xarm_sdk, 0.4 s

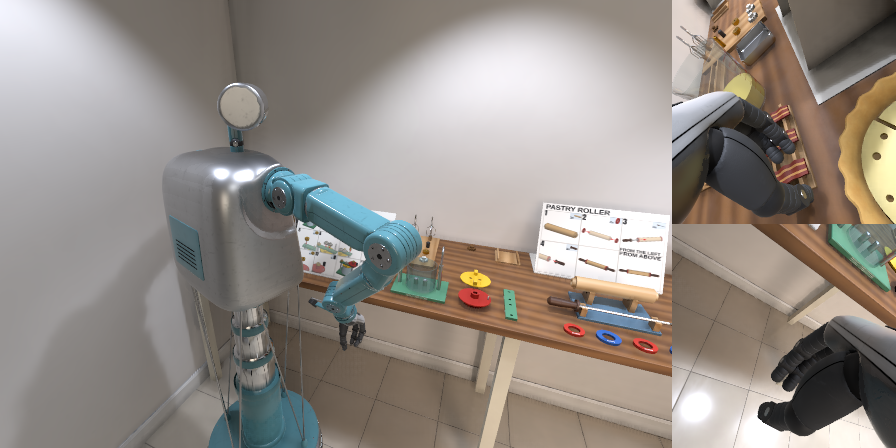R 129 -348 859, -18 0 -98, 98 0 -18, 24, tips 15 27 125, 21 67 126, 4 67 125. L 463 321 948, -6 7 -100, -55 83 9, 36, tips 16 -21 125, 21 -71 125, 4 -72 125. Base. Camera -479 -867 1585, 67 63 -38, 68 -73 -1
right.set_servo_cartesian([129.3, -348.2, 859.0, -169.9, 0.1, 89.9])
right.set_gripper_position(213)
right.move_thumb(15.4, 27.5, 124.5)
right.move_index(20.6, 66.7, 125.8)
right.move_middle(4.1, 66.5, 125.2)
left.set_servo_cartesian([463.2, 321.3, 948.4, 174.6, -0.6, -146.5])
left.set_gripper_position(314)
left.move_thumb(15.5, -20.9, 124.5)
left.move_index(21.3, -71.1, 125.2)
left.move_middle(3.8, -71.7, 125.2)
base.move(0.0, 0.0, 0.0)

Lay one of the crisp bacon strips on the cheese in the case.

right.set_servo_cartesian([129.3, -348.3, 859.0, -169.9, 0.1, 89.9])
right.set_gripper_position(215)
right.move_thumb(15.3, 27.6, 124.5)
right.move_middle(4.1, 66.3, 125.1)
left.set_servo_cartesian([507.5, 312.7, 943.6, 180.2, 0.3, -158.6])
left.set_gripper_position(260)
left.move_thumb(15.6, -23.1, 124.0)
left.move_index(21.1, -71.2, 125.2)
left.move_middle(3.8, -71.3, 125.2)
base.move(0.1, -0.1, 0.0)
